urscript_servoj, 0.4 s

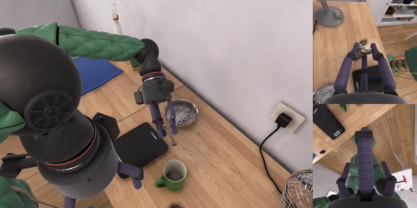R joints -5 -8 19 95 -21 76 10, 425 -255 390, 0 0 -100, 0 -100 0, 102. L joints -13 65 3 48 37 78 113, 630 -158 255, -29 -78 -56, -85 -6 53, 33. Torso joints 305. Camera 444 -408 738, 35 55 -76, 81 -58 -4
servoj([-0.0789, -0.1338, 0.3341, 1.6625, -0.3589, 1.3228, 0.1760]) # right
rq_move(0) # right
servoj([-0.2292, 1.1351, 0.0594, 0.8326, 0.6499, 1.3629, 1.9689]) # left
rq_move(173) # left
set_torso([0.305])

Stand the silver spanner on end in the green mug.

servoj([-0.2612, 1.0303, 0.1521, 1.0012, 0.8371, 1.2286, 1.9598]) # left
rq_move(254) # left
